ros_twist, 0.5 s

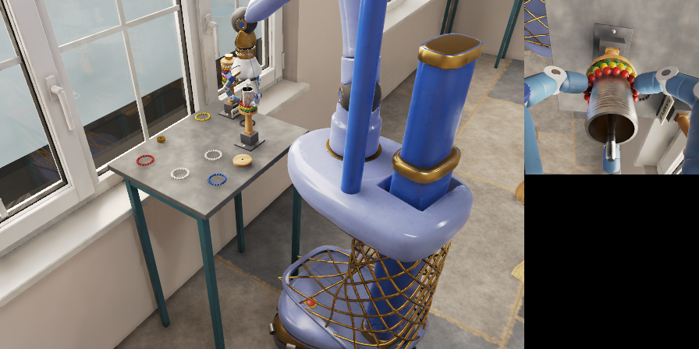R 390 126 957, 0 0 -100, 99 -16 0, 49, tips 0 -33 136, 28 16 135, -28 16 136. Base. Camera -609 891 1609, 62 -51 -60, -64 -76 -2

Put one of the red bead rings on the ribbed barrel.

twist: {linear: {x: 0.000, y: 0.000, z: 0.000}, angular: {x: 0.00, y: 0.00, z: 0.00}}
gripper: {position: 0.057}
thumb: {thumb_x: 0.000, thumb_y: -0.009, thumb_z: 0.009}
index: {index_x: 0.012, index_y: 0.007, index_z: 0.010}
middle: {middle_x: -0.012, middle_y: 0.006, middle_z: 0.009}
cmd_vel: {linear: {x: 0.000, y: 0.000}, angular: {z: 0.000}}
